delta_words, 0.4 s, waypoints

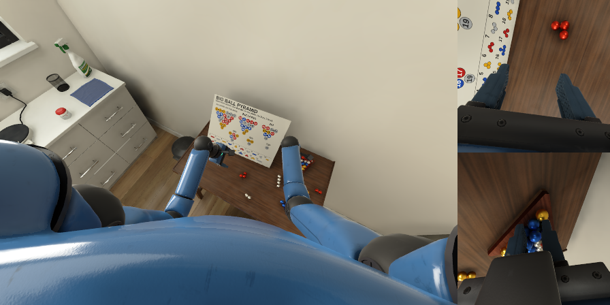R 381 856 422, 45 89 11, 36 -29 88, 24. L -5 784 383, 44 88 15, -36 32 -88, 68. Base. Head 9 62. Camera 903, 0 88 47, 100 0 0

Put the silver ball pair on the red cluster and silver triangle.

R left 22 up 35 near 39 tipaway 2 cw 4 tipleft 5 open 6 B500500500
